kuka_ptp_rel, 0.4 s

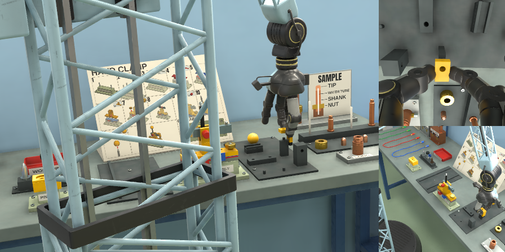R joints 73 74 -6 85 20 21 -70, 233 -688 85, 4 -1 -100, 92 -39 4, 15, tips 0 -20 175, 30 100 175, 0 18 178, -30 99 175. Torso joints 898. Camera -952 478 585, 79 -55 -28, -59 -81 -7

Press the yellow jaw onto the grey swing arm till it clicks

PTP_REL {A1 -0.93, A2 -7.51, A3 0.20, A4 10.06, A5 1.36, A6 -2.69, A7 -1.29}
GRIP(0.2)
SET_torso({t1 0.9})
